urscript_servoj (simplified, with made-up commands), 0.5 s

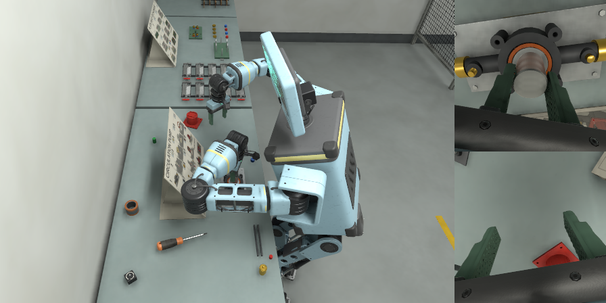R joints 123 51 -99 104 -85 87 -97, 496 -267 122, 0 0 -100, 51 86 0, 76. L joints 108 20 -89 126 85 -93 106, 320 33 83, 0 0 -100, 0 100 0, 35. Torso joints 429. Base. Camera 88 1047 1260, 18 -69 -70, -95 -30 4
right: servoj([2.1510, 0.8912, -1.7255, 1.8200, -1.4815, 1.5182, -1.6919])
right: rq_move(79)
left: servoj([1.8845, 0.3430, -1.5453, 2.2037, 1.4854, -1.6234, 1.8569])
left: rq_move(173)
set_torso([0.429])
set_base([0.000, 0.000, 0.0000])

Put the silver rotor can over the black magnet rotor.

left: servoj([1.8815, 0.3443, -1.5475, 2.2034, 1.4812, -1.6211, 1.8557])
left: rq_move(139)
set_base([0.000, 0.000, 0.0002])
